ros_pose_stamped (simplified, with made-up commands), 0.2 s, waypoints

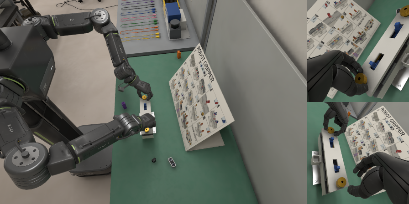R 560 -226 177, 0 0 -100, 72 69 0, 28, tips 13 19 104, 20 60 106, 6 59 105, -9 34 55, -18 33 50. L 557 -24 122, 0 0 -100, -94 33 0, 24, tips 12 -18 105, 20 -55 105, 5 -55 105, -8 -34 55, -18 -33 50. Base. Camera 614 -592 912, -2 56 -83, 100 -7 -7
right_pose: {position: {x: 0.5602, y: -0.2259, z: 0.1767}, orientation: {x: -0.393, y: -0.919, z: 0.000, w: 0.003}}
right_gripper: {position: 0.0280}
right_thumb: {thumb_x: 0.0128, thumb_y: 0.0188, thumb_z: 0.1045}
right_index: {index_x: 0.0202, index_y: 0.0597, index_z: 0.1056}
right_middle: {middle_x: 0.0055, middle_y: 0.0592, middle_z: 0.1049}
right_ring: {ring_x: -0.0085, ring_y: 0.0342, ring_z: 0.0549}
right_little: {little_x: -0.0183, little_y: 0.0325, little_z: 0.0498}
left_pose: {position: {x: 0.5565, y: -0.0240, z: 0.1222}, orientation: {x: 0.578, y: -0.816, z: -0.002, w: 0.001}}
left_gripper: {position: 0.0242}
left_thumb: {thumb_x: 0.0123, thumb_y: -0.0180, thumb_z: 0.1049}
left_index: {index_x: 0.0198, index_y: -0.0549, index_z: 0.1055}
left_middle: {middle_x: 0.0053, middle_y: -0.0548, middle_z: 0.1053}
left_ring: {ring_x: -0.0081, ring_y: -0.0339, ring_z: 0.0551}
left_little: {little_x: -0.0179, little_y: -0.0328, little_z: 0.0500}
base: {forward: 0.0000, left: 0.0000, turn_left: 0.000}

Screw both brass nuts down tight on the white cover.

right_pose: {position: {x: 0.5608, y: -0.2260, z: 0.1763}, orientation: {x: -0.389, y: -0.921, z: 0.003, w: 0.004}}
right_gripper: {position: 0.0282}
right_thumb: {thumb_x: 0.0129, thumb_y: 0.0190, thumb_z: 0.1045}
right_middle: {middle_x: 0.0055, middle_y: 0.0592, middle_z: 0.1056}
right_ring: {ring_x: -0.0085, ring_y: 0.0341, ring_z: 0.0544}
right_little: {little_x: -0.0180, little_y: 0.0326, little_z: 0.0485}
left_pose: {position: {x: 0.5598, y: -0.0248, z: 0.1219}, orientation: {x: 0.578, y: -0.816, z: -0.001, w: 0.000}}
left_gripper: {position: 0.0079}
left_thumb: {thumb_x: 0.0124, thumb_y: -0.0187, thumb_z: 0.1045}
left_index: {index_x: 0.0198, index_y: -0.0489, index_z: 0.1055}
left_middle: {middle_x: 0.0054, middle_y: -0.0498, middle_z: 0.1053}
left_ring: {ring_x: -0.0081, ring_y: -0.0338, ring_z: 0.0548}
left_little: {little_x: -0.0175, little_y: -0.0328, little_z: 0.0493}
base: {forward: -0.0001, left: 0.0000, turn_left: 0.001}
